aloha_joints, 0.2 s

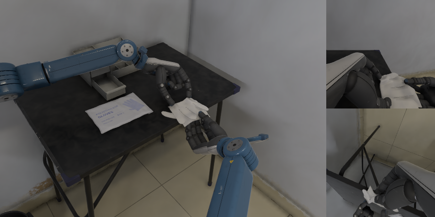R joints 39 13 -43 64 -92 49 -62, 869 104 1, 32 93 17, 0 17 -98, 0, tips 20 56 177, 30 74 179, 6 74 178, -17 70 172, -39 73 155. L joints 35 36 -30 79 74 -49 22, 864 227 29, -2 -70 -72, -100 2 1, 42, tips 21 -23 176, 21 -111 178, 9 -62 103, -14 -57 92, -30 -56 83. Torso joints 330. Camera 264 -392 683, 49 59 -64, 78 -63 2
[0.606, 0.623, -0.519, 1.379, 1.295, -0.863, 0.378, 0.31, 0.021, -0.023, 0.176, 0.021, -0.111, 0.178, 0.009, -0.062, 0.103, -0.014, -0.057, 0.092, -0.030, -0.056, 0.083, 0.678, 0.227, -0.742, 1.118, -1.612, 0.854, -1.089, 0.00, 0.020, 0.056, 0.177, 0.030, 0.074, 0.179, 0.006, 0.074, 0.178, -0.017, 0.070, 0.172, -0.039, 0.073, 0.155, 0.330]

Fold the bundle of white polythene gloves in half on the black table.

[0.605, 0.623, -0.518, 1.377, 1.300, -0.865, 0.374, 0.38, 0.021, -0.015, 0.176, 0.021, -0.118, 0.178, 0.009, -0.062, 0.105, -0.014, -0.057, 0.094, -0.030, -0.056, 0.085, 0.679, 0.226, -0.742, 1.116, -1.612, 0.854, -1.090, 0.00, 0.024, 0.089, 0.164, 0.028, 0.054, 0.171, 0.007, 0.067, 0.174, -0.017, 0.071, 0.172, -0.039, 0.073, 0.155, 0.330]
